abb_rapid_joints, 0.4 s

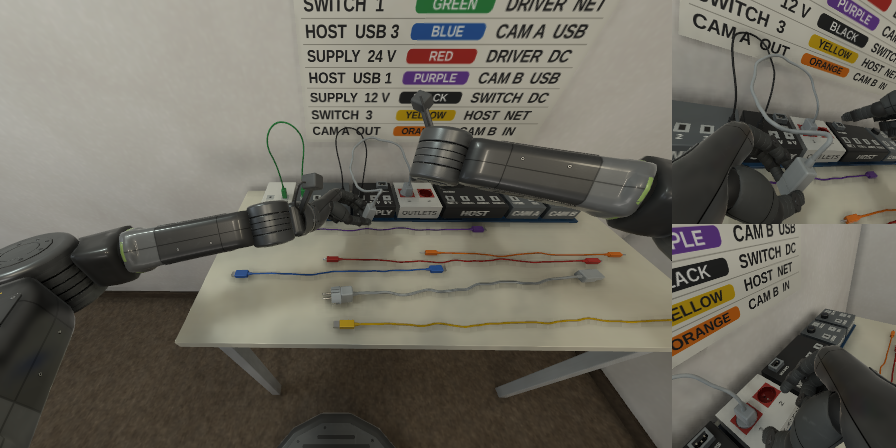R joints 112 39 -96 106 45 -98 148, 626 -214 174, 63 15 -76, 30 -95 5, 26, tips 15 19 124, 15 75 125, 6 44 74, -10 40 66, -22 39 59. L joints 88 35 -86 110 35 -35 119, 545 -64 114, 3 -86 -52, -100 -1 -4, 19, tips 19 -30 124, 23 -65 125, 6 -62 125, -10 -43 56, -22 -42 51. Torso joints 180. Base. Head 0 35. Camera 166 0 464, 71 0 -70, 0 -100 0
T_ROB_R: MoveAbsJ [112.2,39.4,-95.7,106.0,45.3,-97.5,148.3], vmax, fine, tool0;
T_ROB_R: g_MoveTo 25.7;
T_ROB_R: Set_thumb [15.1,18.6,124.3];
T_ROB_R: Set_index [15.1,74.8,125.5];
T_ROB_R: Set_middle [6.4,43.8,74.1];
T_ROB_R: Set_ring [-10.0,40.0,65.9];
T_ROB_R: Set_little [-21.5,38.9,59.4];
T_ROB_L: MoveAbsJ [88.1,35.2,-85.6,109.9,34.6,-35.4,119.4], vmax, fine, tool0;
T_ROB_L: g_MoveTo 18.7;
T_ROB_L: Set_thumb [19.0,-29.9,124.4];
T_ROB_L: Set_index [23.5,-65.1,125.5];
T_ROB_L: Set_middle [5.6,-62.1,125.0];
T_ROB_L: Set_ring [-9.9,-43.0,56.1];
T_ROB_L: Set_little [-21.9,-41.8,50.6];
Set_torso [180.3];
Set_base [0.0,0.0,0.0];
Set_head [0.1,35.0];

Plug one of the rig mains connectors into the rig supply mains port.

T_ROB_R: MoveAbsJ [114.7,53.6,-95.8,120.7,46.5,-83.7,136.6], vmax, fine, tool0;
T_ROB_R: Set_thumb [15.3,18.2,124.3];
T_ROB_R: Set_index [15.5,74.9,125.5];
T_ROB_R: Set_middle [6.4,43.8,73.9];
T_ROB_R: Set_ring [-10.2,40.0,65.3];
T_ROB_R: Set_little [-21.4,39.0,59.5];
T_ROB_L: MoveAbsJ [88.2,35.2,-85.6,109.8,34.7,-35.4,119.4], vmax, fine, tool0;
T_ROB_L: g_MoveTo 3.9;
T_ROB_L: Set_thumb [17.8,-51.9,116.4];
T_ROB_L: Set_index [21.7,-53.0,121.5];
T_ROB_L: Set_middle [5.4,-53.4,121.5];
T_ROB_L: Set_ring [-10.0,-42.8,56.0];
T_ROB_L: Set_little [-21.5,-41.8,50.5];
Set_base [0.0,0.1,0.0];
